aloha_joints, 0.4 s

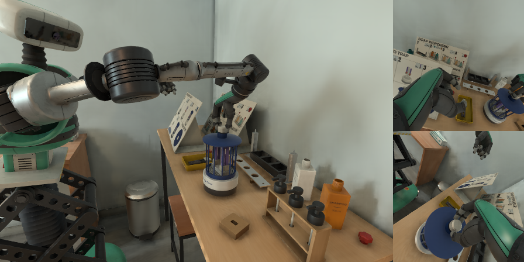R joints -62 140 66 52 146 -88 -86, 584 -264 239, 0 1 -100, -8 100 1, 25, tips 15 26 125, 24 67 125, 6 66 126, -10 40 66, -21 39 59. L joints 99 61 -74 128 -118 56 -71, 506 54 325, 21 -74 -64, -96 -27 0, 17, tips 15 -25 124, 16 -69 125, 7 -43 74, -10 -40 66, -22 -39 60. Torso joints 233. Camera 211 -812 442, 42 85 -31, 90 -44 0
[1.723, 1.072, -1.297, 2.229, -2.067, 0.979, -1.241, 0.17, 0.015, -0.025, 0.124, 0.016, -0.069, 0.125, 0.007, -0.043, 0.074, -0.010, -0.040, 0.066, -0.022, -0.039, 0.060, -1.088, 2.436, 1.146, 0.910, 2.550, -1.537, -1.507, 0.26, 0.015, 0.026, 0.125, 0.024, 0.067, 0.125, 0.006, 0.066, 0.126, -0.010, 0.040, 0.066, -0.021, 0.039, 0.059, 0.233]

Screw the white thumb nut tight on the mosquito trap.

[1.723, 1.071, -1.298, 2.226, -2.067, 0.978, -1.242, 0.17, 0.015, -0.025, 0.124, 0.015, -0.069, 0.125, 0.006, -0.044, 0.074, -0.010, -0.040, 0.065, -0.021, -0.039, 0.059, -1.083, 2.404, 1.136, 0.965, 2.544, -1.473, -1.454, 0.07, 0.017, 0.049, 0.117, 0.022, 0.055, 0.122, 0.006, 0.057, 0.121, -0.010, 0.040, 0.063, -0.021, 0.039, 0.056, 0.233]
